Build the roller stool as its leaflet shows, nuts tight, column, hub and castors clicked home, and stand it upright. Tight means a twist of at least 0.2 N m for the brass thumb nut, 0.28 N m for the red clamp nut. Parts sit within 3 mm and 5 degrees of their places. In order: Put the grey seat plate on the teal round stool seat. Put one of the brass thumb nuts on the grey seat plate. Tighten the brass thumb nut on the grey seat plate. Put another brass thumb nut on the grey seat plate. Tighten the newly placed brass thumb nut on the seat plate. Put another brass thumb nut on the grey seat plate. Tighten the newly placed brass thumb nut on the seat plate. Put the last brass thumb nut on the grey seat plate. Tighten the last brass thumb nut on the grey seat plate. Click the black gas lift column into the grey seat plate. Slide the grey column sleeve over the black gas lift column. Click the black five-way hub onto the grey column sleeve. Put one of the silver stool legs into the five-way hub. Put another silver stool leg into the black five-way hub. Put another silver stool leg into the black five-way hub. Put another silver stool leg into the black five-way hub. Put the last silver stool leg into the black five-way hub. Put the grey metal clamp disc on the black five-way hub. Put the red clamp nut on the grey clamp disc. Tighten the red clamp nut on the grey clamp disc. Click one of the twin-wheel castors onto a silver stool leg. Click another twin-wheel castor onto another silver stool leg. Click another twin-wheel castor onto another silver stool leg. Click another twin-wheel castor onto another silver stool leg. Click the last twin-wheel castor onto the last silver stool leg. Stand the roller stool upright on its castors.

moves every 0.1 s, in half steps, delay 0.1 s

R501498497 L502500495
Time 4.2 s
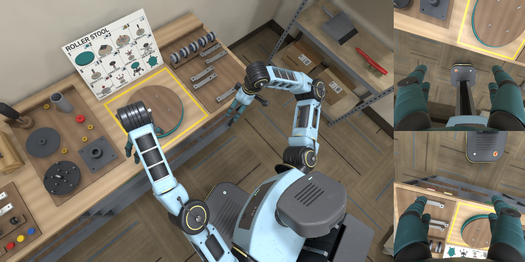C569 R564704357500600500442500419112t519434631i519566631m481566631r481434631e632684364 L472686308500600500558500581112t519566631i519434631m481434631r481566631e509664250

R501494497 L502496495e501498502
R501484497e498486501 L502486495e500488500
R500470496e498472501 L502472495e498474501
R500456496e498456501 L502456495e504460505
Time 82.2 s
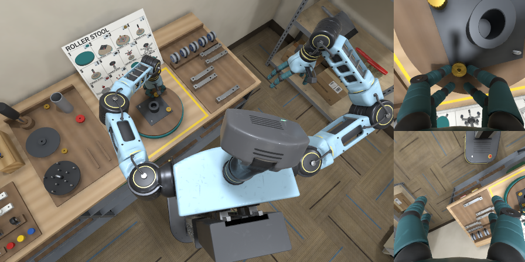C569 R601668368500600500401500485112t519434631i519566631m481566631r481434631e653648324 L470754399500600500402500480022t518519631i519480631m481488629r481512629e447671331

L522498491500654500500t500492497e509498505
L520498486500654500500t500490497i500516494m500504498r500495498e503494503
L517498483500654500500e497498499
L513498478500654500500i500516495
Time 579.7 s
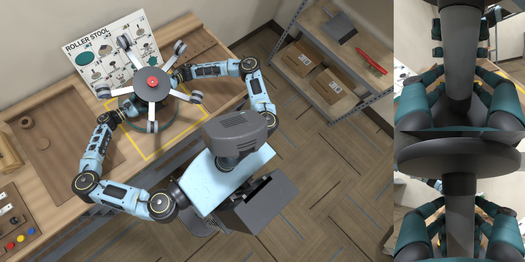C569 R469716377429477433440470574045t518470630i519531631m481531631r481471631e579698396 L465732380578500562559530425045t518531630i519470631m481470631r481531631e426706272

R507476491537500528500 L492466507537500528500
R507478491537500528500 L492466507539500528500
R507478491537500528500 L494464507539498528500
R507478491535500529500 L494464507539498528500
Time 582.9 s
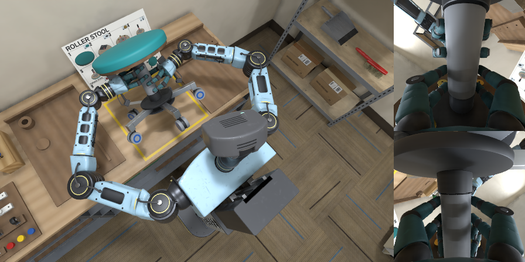C569 R469704377433520428550440437045t519464631i519525630m481525630r481465631e582689397 L461691384578501563449560562045t519536631i519475631m481474631r481535631e425701272

R502516499535500529500 L513502480537502528500
R504520500535498529500 L515508479537502528500
R503520501535498529500 L513510480536502527500
R503520501533498528500 L513512480536502525500
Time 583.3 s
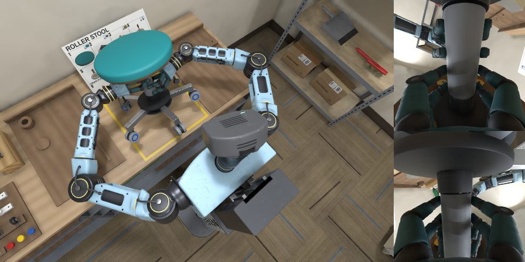C569 R468708378430522433557461428045t519464631i519525630m481525630r481465631e583691397 L463693382578501563442539571045t519535631i519474631m481474631r481535631e425703270

R502518499532500526500 L514512481533502524500
R504518499529500523500 L514514481530502521500
R506516498525498520500 L512512482527502519500
R506516498520498518500 L511514485522502517500
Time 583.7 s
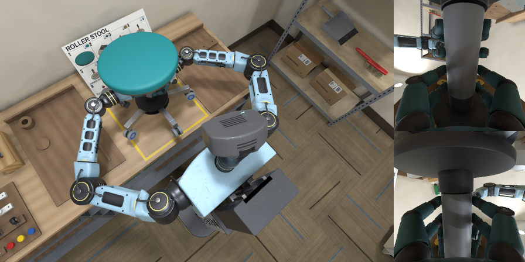C569 R467714379426524437561486422045t519466631i519527630m481526630r481466631e584695397 L464698380578500563438514577045t519534631i519473631m481473631r481534631e425708268

R506516498517498515500 L510514487518502512500
R506516498513500512500 L508514488514502509500
R505516496 L507514491
R507514495 L507514491506502504500
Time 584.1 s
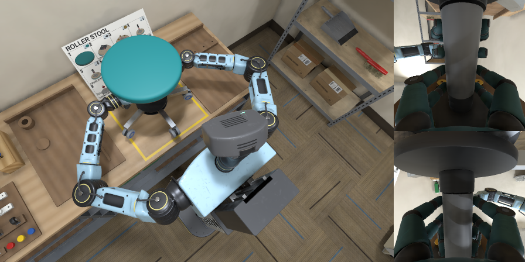C569 R467718380424524439562497422045t519467631i519528630m481527631r481467631e584697396 L465702379578500563437503578045t519533631i519472631m481472631r481533631e426710267

R507514495 L505514491
R507514495 L505512491
R507512495501498502500 L505512491
R509504494
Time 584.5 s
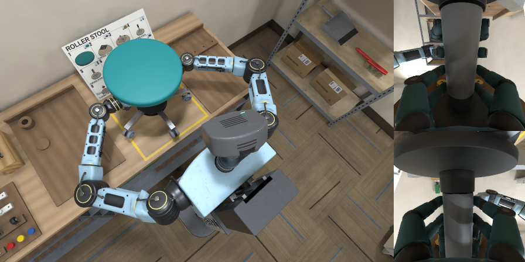C569 R467723380424524440562499422045t519468631i519528630m481528631r481468631e584700396 L465707379578500563437501578045t519533631i519472631m481472631r481533631e427713266

hold
R508490493
hold
hold
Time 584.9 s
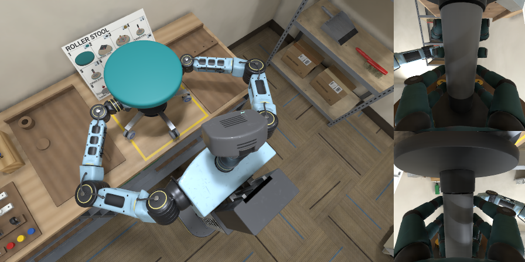C569 R467725380424524439562499422045t519468631i519529630m481528631r481468631e584701396 L465708379578500563437501578045t519533631i519472631m481472631r481533631e427713266

L504488494
R507488495
R507490495 L504490494
R507494495 L504494494
R507498495 L505498491
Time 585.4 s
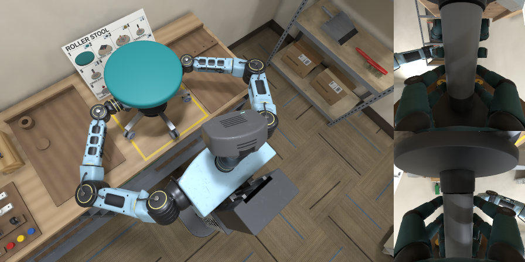C569 R467725380424524439562499422045t519468631i519529630m481528631r481468631e584701396 L465709379578500563437501578045t519533631i519472631m481472631r481533631e427713266

R507502495 L505500491
R507502495 L503502492
R507502495 L504502494
R507502495 L504502494
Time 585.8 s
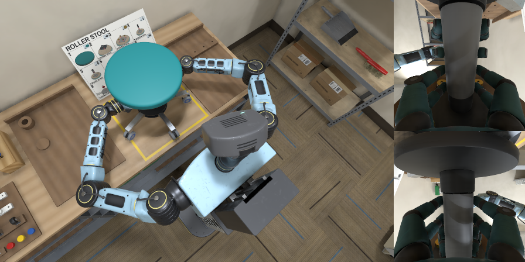C569 R467728380424524439562499422045t519468631i519529630m481528631r481468631e584702396 L465711379578500563437501578045t519533631i519472631m481472631r481533631e427715266

R509502494 L506502493
R508502493 L505502491
R506502493 L503500492
R506502493 L503500492
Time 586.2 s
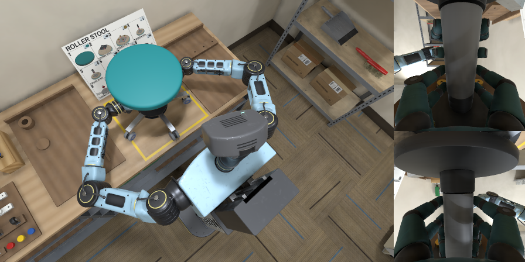C569 R467730380424524439562499422045t519468631i519529630m481528631r481469631e584703396 L466714378578500563437501578045t519533631i519472631m481472631r481533631e428716266

R507502495 L502502495
R507504495 L502504495
R507510495e489506500 L502508495
R507514495e491508499 L502512495
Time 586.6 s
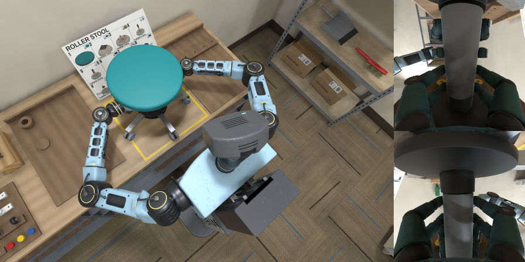C569 R467731379424523440562500422045t519468631i519529630m481528631r481468631e583704395 L466714378578500563437500578045t519533631i519472631m481472631r481533631e428716267

R506488498500500500500e494504500 L503490497500500500500
Re498500501 L503488497
R505488496
hold
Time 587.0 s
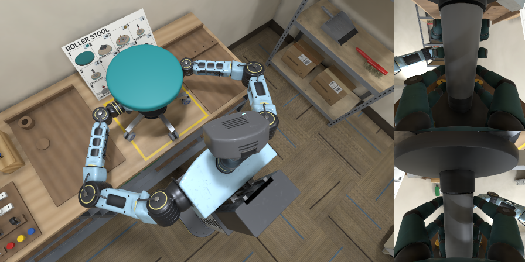C569 R467731379424523440562499421045t519468631i519529630m481528631r481469631e583704395 L466714378578500563437500578045t519532631i519472631m481472631r481532631e428716266

hold
hold
R505488496
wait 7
R507490495t500521495i500475492m500474491r500530491 L502492495t500480495i500526491m500526491r500470491
R507500495t500508499i500490498m500490498r500512498 L502502495t500492499i500510498m500510498r500488498
R507502495t500499500i500501500m500501500r500499500 Lt500501500i500499500m500499500r500501500
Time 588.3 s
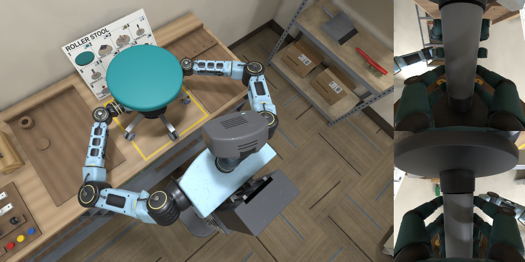C569 R467730379424524440562499421045t519468631i519529630m481528631r481469631e583704395 L466714378578500563437500578045t519532630i519471631m481471631r481532631e428716266

Rt500497500i500503500m500503500r500497500 L504504494t500503500i500498500m500497500r500503500
R505504496t500496500i500505500m500505500r500496500 Lt500505500i500496500m500496500r500505500
R503506497t500486500i500518501m500518500r500486500 Lt500515500i500482500m500482500r500515500
Rt499480500i500520501m500520500r500480499 Lt499521500i500480500m500480500r500521499
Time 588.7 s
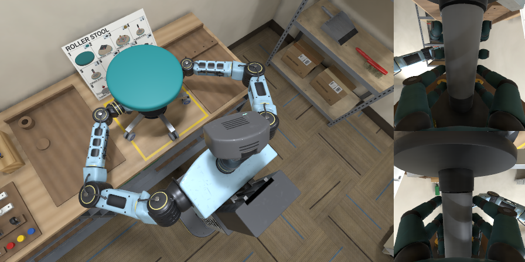C569 R467730379424523440562500422054t519462631i519533630m481532631r481463631e583705395 L466714378578500563437500578053t519537631i519468631m481467631r481537631e428717267

Rt499486500r500484499 L499500498t499514500m500484500r500514500
Rt500496500r500493500 L493500494t500504500r500505500
R502500499t500502500r500499500 L483498485t500498500r500499500
R508498503r500502500 L467498472
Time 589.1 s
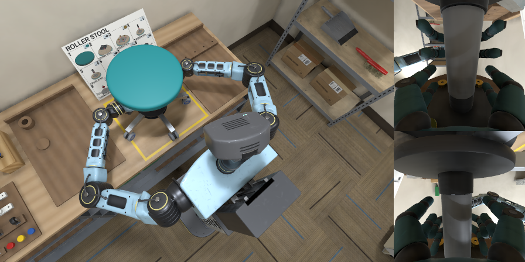C569 R467731379424523439562500422087t519447631i519550631m481550631r481447631e583705395 L465715377578500563437500578087t519553631i519450631m481450631r481553631e428717266

R516494509 L451500457
R531490520 L436500446t500499500
R549486530 L424502438
R565486534 L414504431
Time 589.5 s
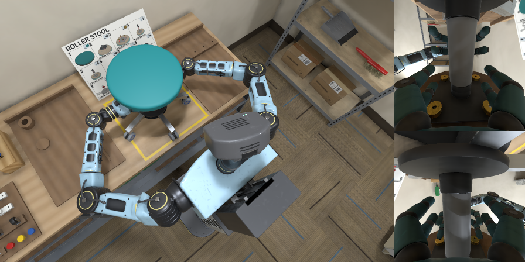C569 R470731381424523440562500422086t519448631i519551631m481551631r481449631e585704395 L458715372578500563437500578086t519552631i519449631m481449631r481551631e427716261

R580486535 L406506425
R594490532500498500500 L402508420
R606492529 L399508419
R615496525 L399508419
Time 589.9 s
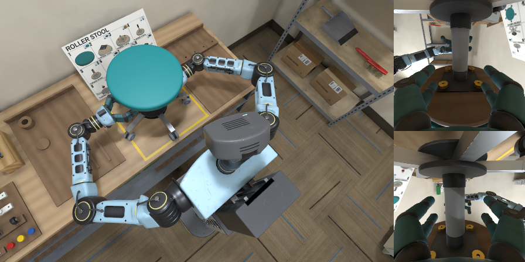C569 R482729387424523440562500421086t519449631i519551631m481551631r481449631e595703395 L443716360578500563437500578086t519551631i519449631m481449631r481551631e426714253

R621498523 L402508420
R625498522 L414506429
R625500522 L427506441
R622500521 L448504456
